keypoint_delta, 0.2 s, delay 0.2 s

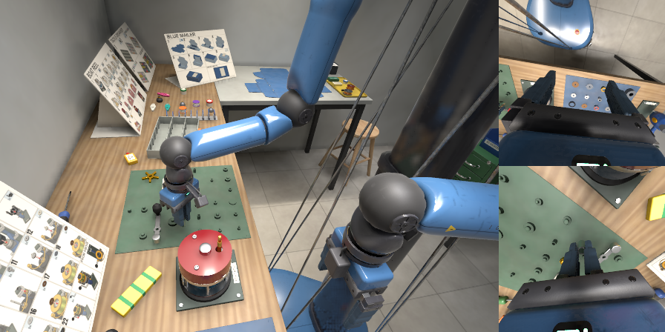R -133 591 507, 0 100 0, -54 0 -84, 15. L 202 453 244, 0 100 0, 21 0 -98, 94. Base. Camera 645, 6 61 79, 100 -9 0

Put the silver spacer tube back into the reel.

R521446475490501490510501511 L500500500 B500500500
